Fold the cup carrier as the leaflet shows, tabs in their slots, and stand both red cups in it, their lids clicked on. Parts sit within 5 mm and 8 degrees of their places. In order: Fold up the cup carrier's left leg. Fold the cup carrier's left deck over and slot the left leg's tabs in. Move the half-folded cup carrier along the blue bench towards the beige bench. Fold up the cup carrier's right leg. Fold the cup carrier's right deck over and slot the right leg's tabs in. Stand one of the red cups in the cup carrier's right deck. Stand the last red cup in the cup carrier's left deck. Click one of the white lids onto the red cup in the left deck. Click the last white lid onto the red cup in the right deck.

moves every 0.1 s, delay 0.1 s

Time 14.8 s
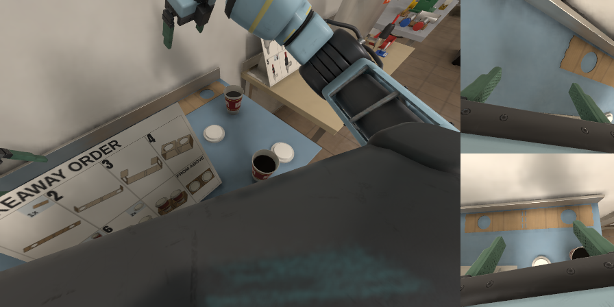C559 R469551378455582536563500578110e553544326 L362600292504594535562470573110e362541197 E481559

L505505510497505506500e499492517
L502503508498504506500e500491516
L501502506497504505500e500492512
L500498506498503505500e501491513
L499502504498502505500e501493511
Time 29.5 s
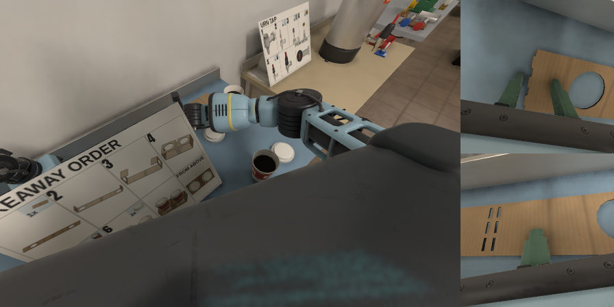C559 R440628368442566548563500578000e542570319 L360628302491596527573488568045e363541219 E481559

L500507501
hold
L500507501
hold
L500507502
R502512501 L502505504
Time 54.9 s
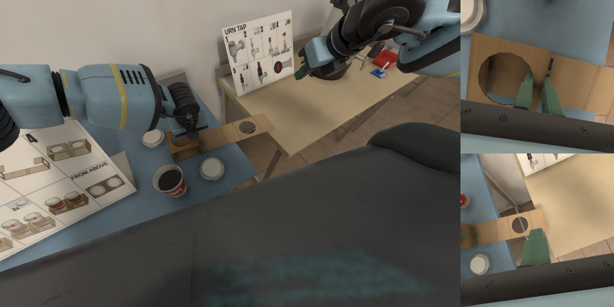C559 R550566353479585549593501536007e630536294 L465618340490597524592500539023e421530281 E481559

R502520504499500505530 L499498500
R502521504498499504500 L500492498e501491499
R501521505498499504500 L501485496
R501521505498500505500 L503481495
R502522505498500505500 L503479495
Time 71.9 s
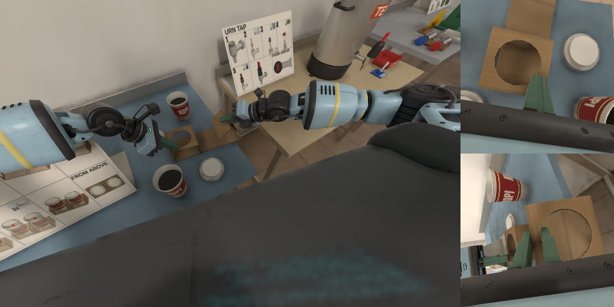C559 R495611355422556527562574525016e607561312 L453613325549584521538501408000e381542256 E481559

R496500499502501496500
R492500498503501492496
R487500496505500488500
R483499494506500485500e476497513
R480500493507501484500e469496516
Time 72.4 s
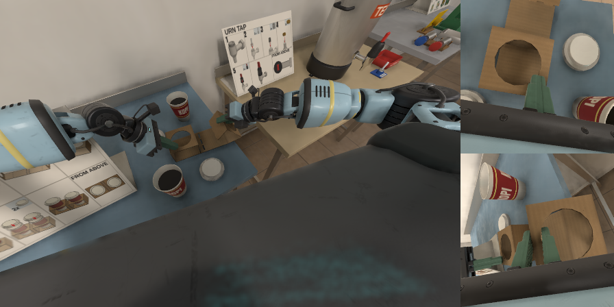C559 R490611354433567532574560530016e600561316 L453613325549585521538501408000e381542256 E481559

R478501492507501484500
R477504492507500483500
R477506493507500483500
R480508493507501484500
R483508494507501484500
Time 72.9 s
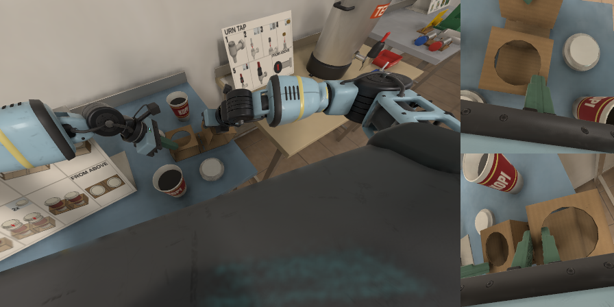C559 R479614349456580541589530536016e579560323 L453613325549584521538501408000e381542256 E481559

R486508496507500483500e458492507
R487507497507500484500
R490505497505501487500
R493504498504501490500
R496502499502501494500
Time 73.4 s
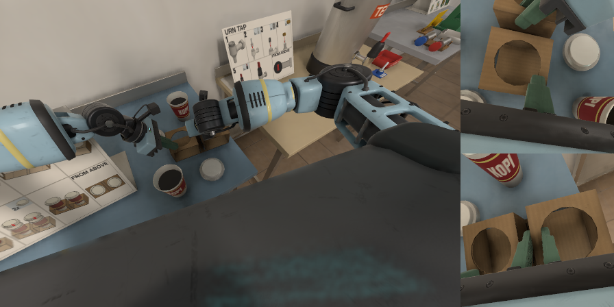C559 R473617347478584550593502537016e561558326 L453613326549584521538501408000e381542256 E481559

hold
hold
hold
hold
R497502500
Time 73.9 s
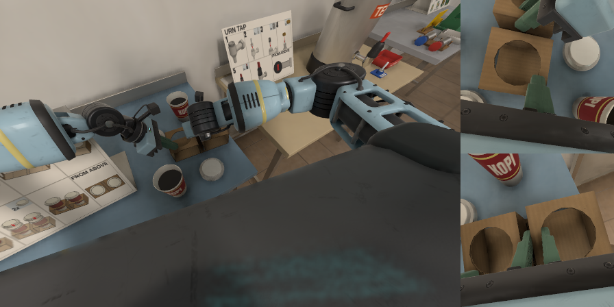C559 R473617347479584551593501537016e560557326 L453613326549584521538501408000e381542256 E481559

R496504500
R497505500
R499505501 L500508498
R499505501
R500505501
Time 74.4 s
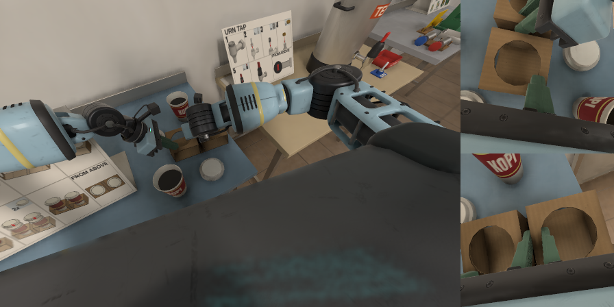C559 R472619346480584550593500537016e559559325 L453613326549584521538501408000e381542256 E481559

R500506501
R501507501
R501507501
hold
hold
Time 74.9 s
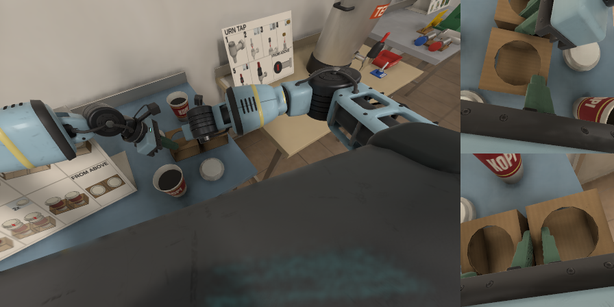C559 R472619347479583551593501537016e559559325 L453613326549584522538501408000e381542257 E481559

hold
R501503501499501499515
R501501502499501499506
hold
R498499499
R502494497
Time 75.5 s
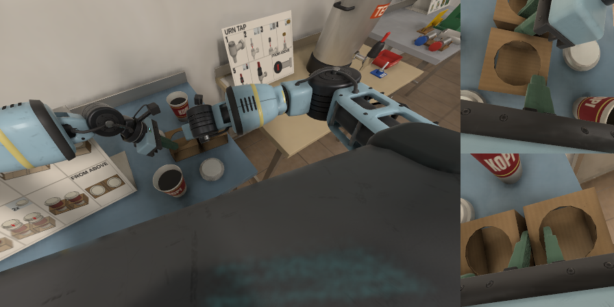C559 R472619346480584551593500537022e559559325 L453613326549584521538501408000e382542256 E481559

R504488494
R504484491
R504482489e503488502 L500507498
R505481488e503486502 L499499499
R505481489 L499491500
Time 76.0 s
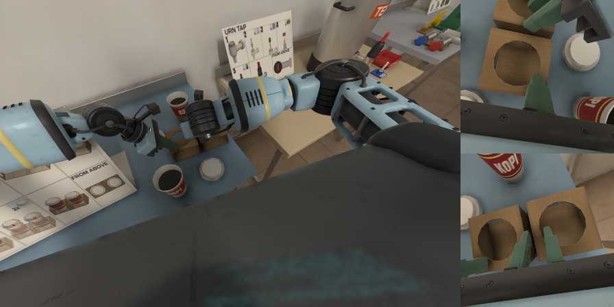C559 R475610341480584551593500537022e561554326 L453613325549585521538500408000e382542256 E481559

R503488493 L499489501
hold
hold
hold
R497490490500495500540 L498492499500500500540
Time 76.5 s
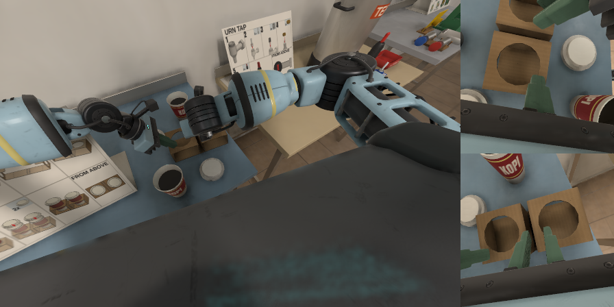C559 R475607339480584551593500537022e561553326 L453610325549585520538500408000e381540256 E481559

R495476479500490500540 L496484499500499500540
R493464470500486499540 L494475502500498500540
R490457463500483499540 L493473508500495500540
R489455458500481500540e493473501 L493479528501486499540
R489458455500480499540e491473500 L493489547501477498540e515489517
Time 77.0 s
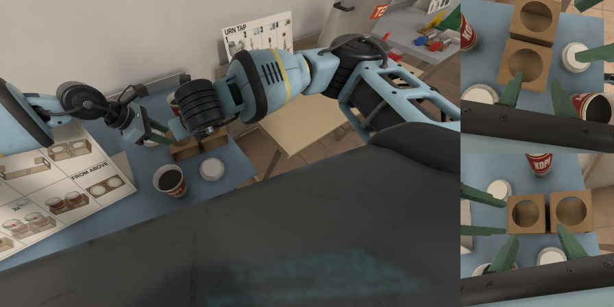C559 R471587322467584543579500561062e560542327 L449598331547584526548501412059e381535255 E481559

R488468449499477499540e487480499 L495495555501474498540
R486482445499475500540e484489498 L495496556502473499537
R488512451499478500529 L494498555502472499500
R491536460499482500500 L494497554503473499500
R494542470499487500500 L495500545502478499500
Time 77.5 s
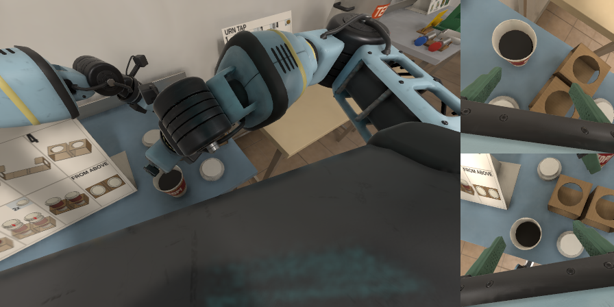C559 R464586296453585526548500588110e552541326 L446596361530582548585500447110e395531268 E481559

R496532480499492500500 L497498534502484499500
R498517489500496500500 L498499518501491500500
R499506497500498500500
hold
L500501500
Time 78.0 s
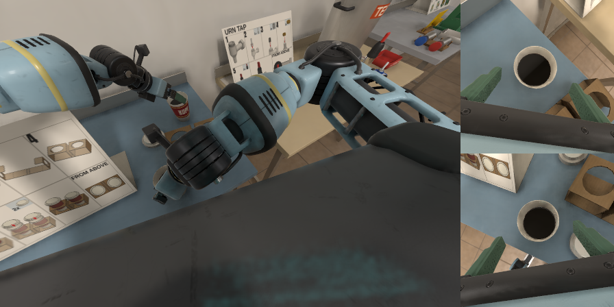C559 R463595290452585522541500591110e550547326 L445595370523581554592500460110e402531273 E481559

R500500500
hold
R500499500
L501501500
hold
R501500500 L500501500
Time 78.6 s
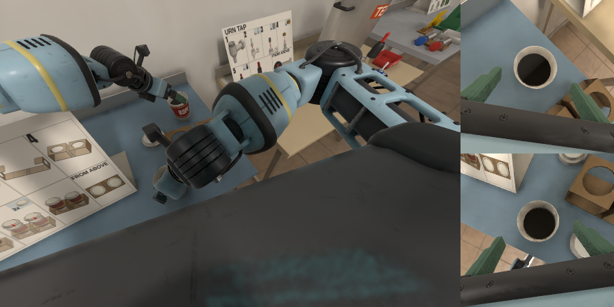C559 R463595290452585522541500591110e550547326 L445595370523581554592500460110e402531273 E481559

hold
hold
R495507503500500500487
R490515506e495506499
R487521507e493509498
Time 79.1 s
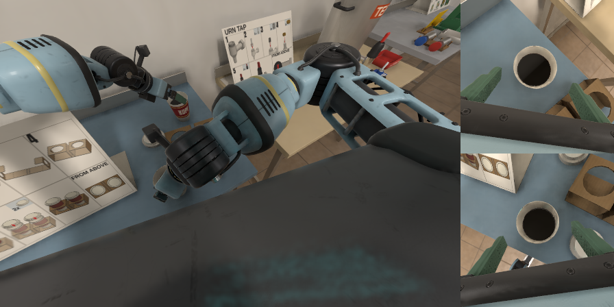C559 R461598291452585522541500591097e549549325 L445595370523581554592500460110e402531273 E481559

R486523507
R486524506
R486524505
R489520504
R492514504
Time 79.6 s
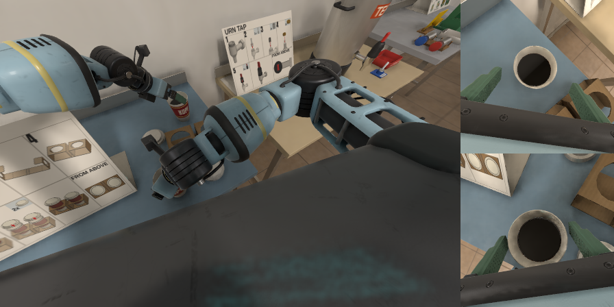C559 R454610295452585522541500591097e545556323 L445595370523581554592500460110e402531273 E481559

R496507502
hold
hold
R500500500500500500495
hold
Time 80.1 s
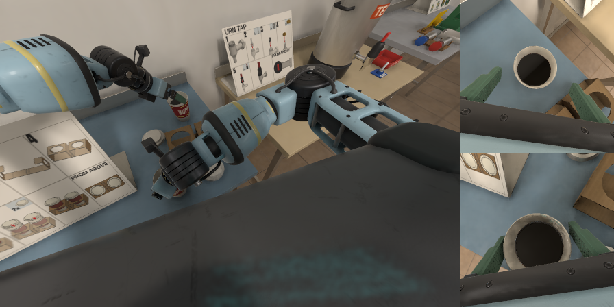C559 R452612295452585522541500591092e544557323 L445595370523581554592500460110e402531273 E481559

R500500500500500500495
hold
R500500500500500500495
hold
R500501500500500500495
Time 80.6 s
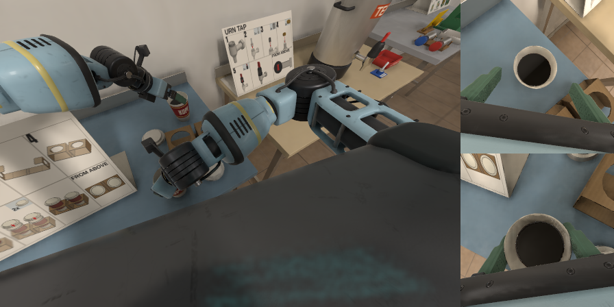C559 R452612295452585522541500591082e545557323 L445595370523581554592500460110e402531273 E481559

hold
R500499500500500500495
R500492500
R500482501e500486502
R501472503500501500500e501480503
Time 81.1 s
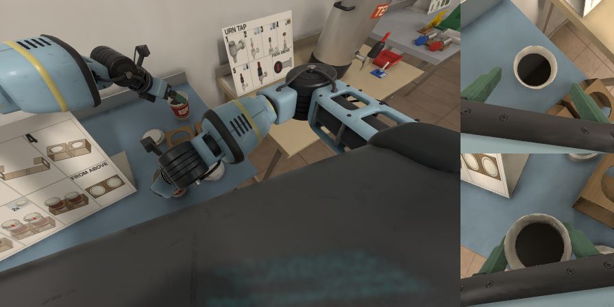C559 R453609295452585522541500591081e544555323 L445595370523581554592500460110e402531273 E481559

R504466506500502500500e505479504
R511468513500503500500e513480506
R518473522500505500500e522482506
R524482530500507500500e529488505
R527489535500508500500e535492504
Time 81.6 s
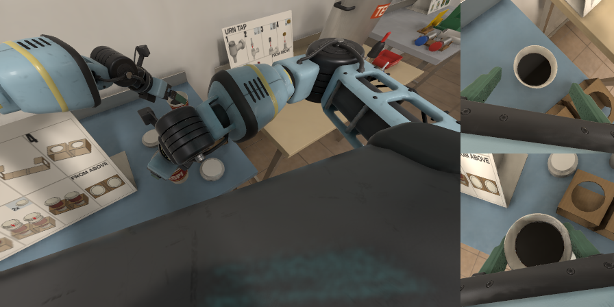C559 R460593305453585525548500588081e554545326 L445595370523581554592500460110e402531273 E481559

R529495537500508500500e536496502
R530496537501509500500e537496501 L500500500
R530498537500509500500e535497499
R529498537500509499500e535498498
R530497537500509499500e532498496
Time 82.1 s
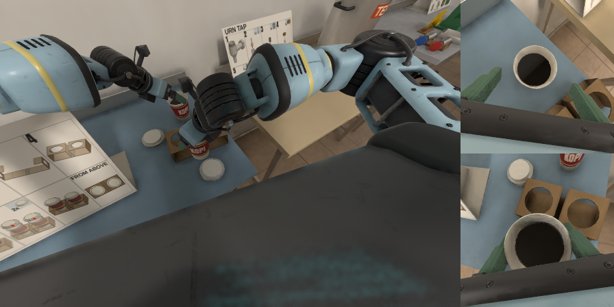C559 R477591325458585533562500579081e574543326 L445595370523581554592500460110e402531273 E481559

R530497537500509500500e531497494
R529497537501509500500e530497494
R530497537501508500500e527497493
R530498536500509500500
R529496536500509500500
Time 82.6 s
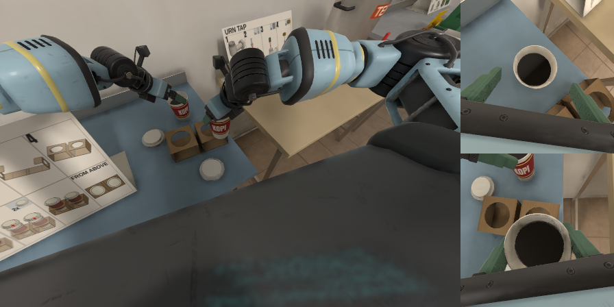C559 R493590345464585539574500567081e590542323 L445595370523581554592500460110e402531273 E481559

R524497530500507499500
R518498522500505499500
R509499511
R503499503
hold
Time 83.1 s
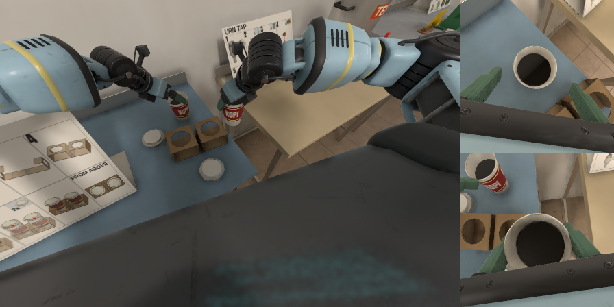C559 R502589355468585542579500561081e595542321 L445595370523581554592500460110e402531273 E481559

hold
R491500498
R481501496
R471503494e473499509
R465503493e466499510
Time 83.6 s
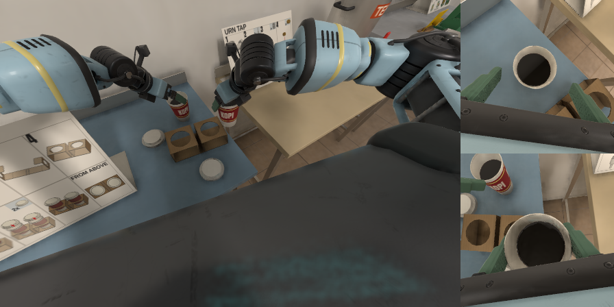C559 R494590354468585542579500561081e588543323 L445595370523581554592500460110e402531273 E481559

R464504493e465502508
R467508493500500501500e468505506
R478517496e480509503
R492528497e491515501
R499529499e497516499
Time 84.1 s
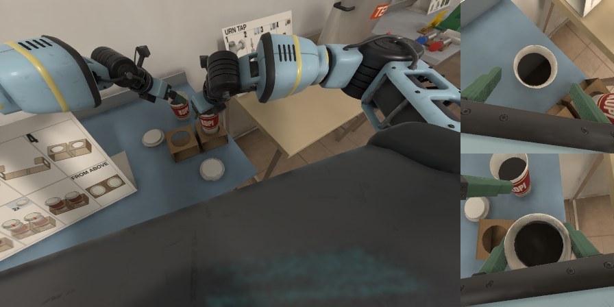C559 R480598352468585542579500561081e575547326 L445595370523581554592500460110e402531273 E481559

R500529499e499516499
R500522500e499512499
R501517499e499508499
R500510499
R500507499
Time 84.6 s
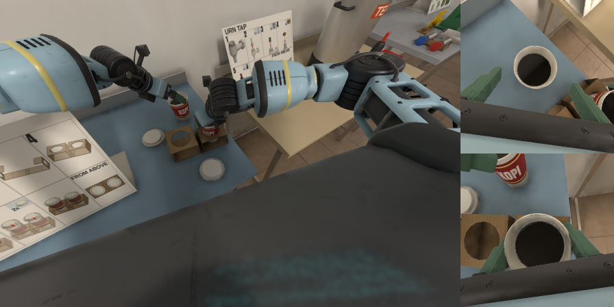C559 R480610351468585542579500561081e574553325 L445595370523581554592500460110e402531273 E481559

R500503500
hold
hold
R499501500500500500517 L500502503500500500487
R499500500 L499505506
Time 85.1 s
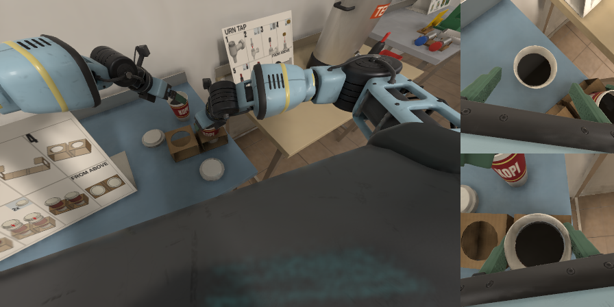C559 R480611352468585542579500561085e574553326 L445596370523581554592500460102e402531273 E481559

R499500500 L500508509
R500498499 L500508510
R503492496 L501509509
R506484493 L502510508
R509476489 L503509507
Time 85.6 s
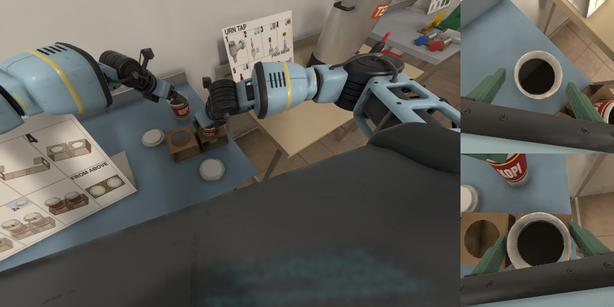C559 R481607350468585542579500561098e575552326 L446600375523581553592500460097e407537276 E481559

R511471485 L503509506
R513475477499499500500e513485499 L503509507
R513484468499497499500e513489499 L503510506
R511504457499494499500e508501498 L503510506
R508522448498492499500e503513498 L502510507
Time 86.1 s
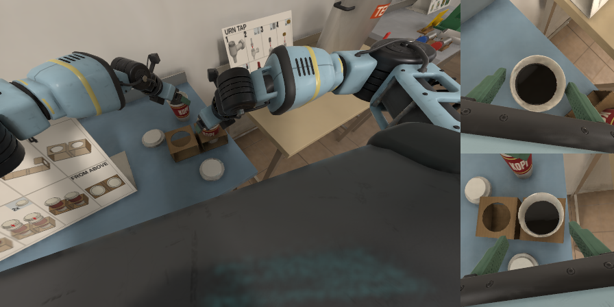C559 R487598334466585540576500565098e581547325 L447606379523581554592500460097e411542278 E481559

R507531444498491498500e500519499 L503509507
R507531445498490499500e496521498 L503510507
R506525454498492499500e495518498 L502508506
R504518466498494499500e494514498 L502505504
R502510482 L501502502
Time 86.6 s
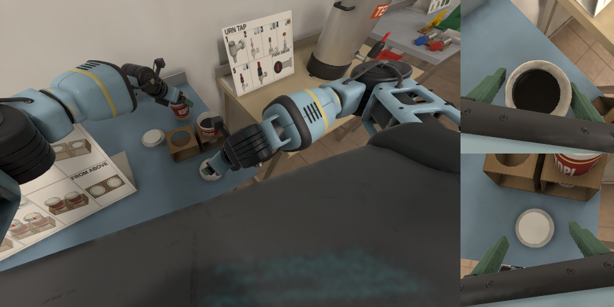C559 R490613308463587532565500576098e580557324 L448610382523581554592500460097e417547280 E481559

hold
hold
hold
hold
hold
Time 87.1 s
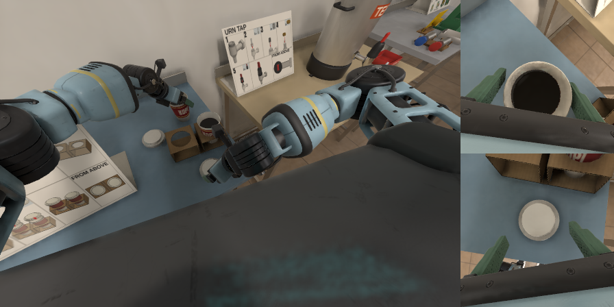C559 R491614307463587531565500576098e579558324 L449611382523581554592500460097e417547280 E481559

L499499500
hold
hold
hold
L501500500500500500495
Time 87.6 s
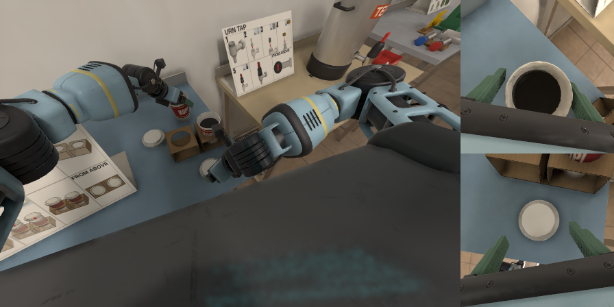C559 R491614307463587531565500576098e579558324 L448611382523581554592500460097e417547280 E481559

hold
L500500500500500500495
L500500500500500500495
L500500500500500500495
L500500500500500500495
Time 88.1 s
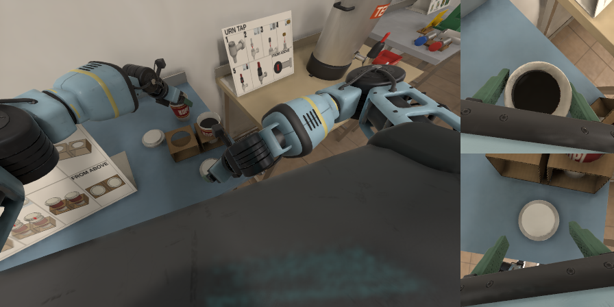C559 R491614307463587531565500576098e580558324 L449611382523581554592500460085e417547280 E481559

hold
L499500500500500500495
hold
L499500500500500500495
L500495500
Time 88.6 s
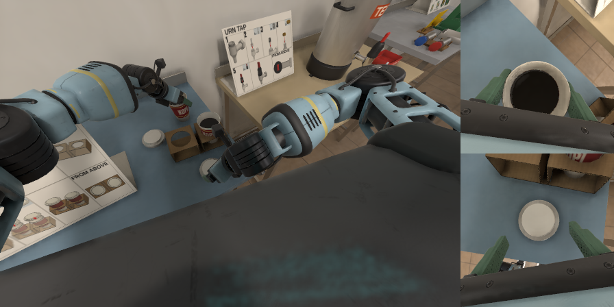C559 R491614307463587531565500576098e579558324 L448611382523581554592500460082e417547280 E481559

L500487500
L500476500
L499468496500499500500
L497466489500497500500
L494469479500496500500
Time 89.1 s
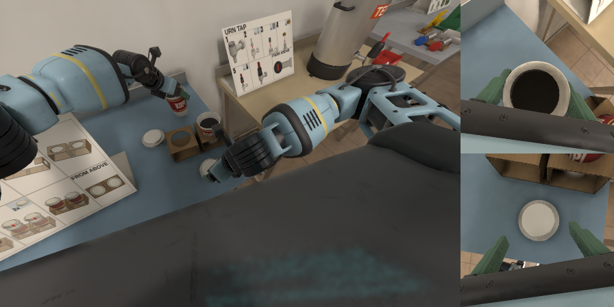C559 R491614307463587531565500576098e579558324 L448598380522581554593500462082e412538278 E481559

L492476469500495500500e472462483
L489485461500493500500e471462478
L489493456500492500500e474465476
L489497454500492500500e478470477
L489498454499492500500e476480475
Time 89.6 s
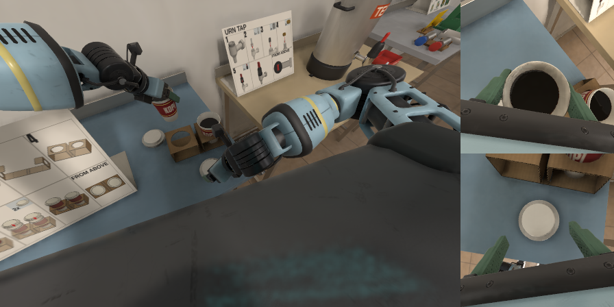C559 R491614307463587531565500576098e580558324 L443590359514580558597501475082e397518266 E481559

L489498454499492499500e473491475
L488495456500492499500
L488498455499492500500
L490497460500493500500
L493498468500494500500
